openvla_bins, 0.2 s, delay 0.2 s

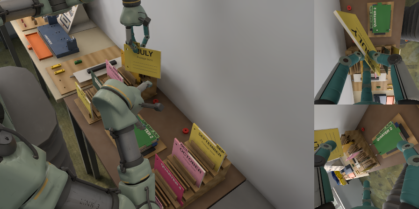R -72 -2 806, 10 3 99, -62 79 3, 138, tips 0 -77 147, 66 39 147, -67 39 146. L -70 -204 927, 8 81 58, -47 54 -70, 0, tips 0 13 146, 4 -3 146, -6 -3 145. Base. Camera 870, 5 -68 -73

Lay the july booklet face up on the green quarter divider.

126 121 149 141 125 111 248 128 128 128 128 128 128 128 128 128 117 151 127 105 104 108 53 128 128 128 128 128 128 128 128 128 128 128 128
